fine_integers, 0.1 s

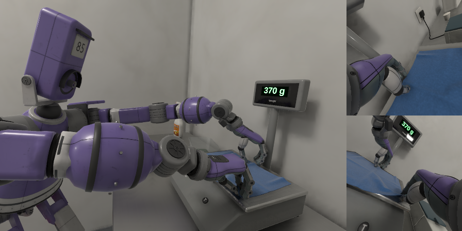R 724 93 1038, 42 33 -85, 67 52 53, 0, tips 14 41 125, 18 51 126, 3 48 125, -12 47 122. L 764 311 1031, 10 2 -99, -99 -12 -10, 28, tips 15 -26 124, 21 -69 125, 4 -69 125, -12 -64 120. Camera 713 -319 1290, -40 90 -17, 91 41 4
72354,9305,103798,12389,25177,7297,0,1426,4096,12481,1822,5150,12570,265,4787,12548,-1244,4666,12198,76364,31055,103149,-22881,20301,-950,2762,1457,-2642,12367,2099,-6912,12506,402,-6897,12492,-1153,-6356,12037

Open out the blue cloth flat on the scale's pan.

72664,9455,103518,12399,25194,7263,0,1758,6439,11482,1957,3490,11853,480,4166,12154,-1244,4751,12198,76653,31623,103053,-23000,20390,-896,3081,1494,-2357,12447,2101,-6990,12506,400,-6892,12495,-1650,-8359,12138
